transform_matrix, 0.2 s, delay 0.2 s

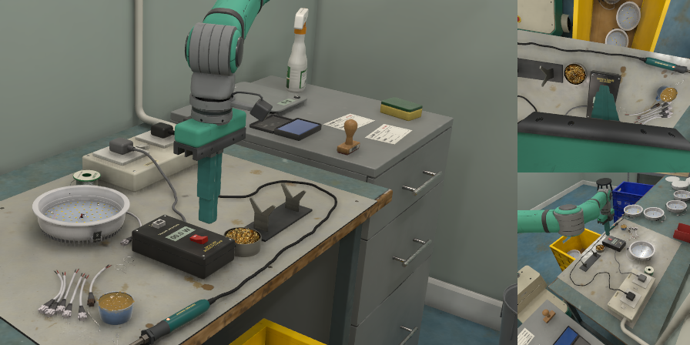R 308 613 95, 0 0 -100, 0 100 0, 0. Camera -388 1580 663, 49 -78 -38, -83 -55 6
matrix: -1.000 0.001 0.004 0.308 0.001 1.000 -0.004 0.613 -0.004 -0.003 -1.000 0.095; gripper: 0.000

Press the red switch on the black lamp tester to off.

matrix: -1.000 0.001 0.003 0.306 0.001 1.000 0.000 0.615 -0.003 0.000 -1.000 0.081; gripper: 0.001
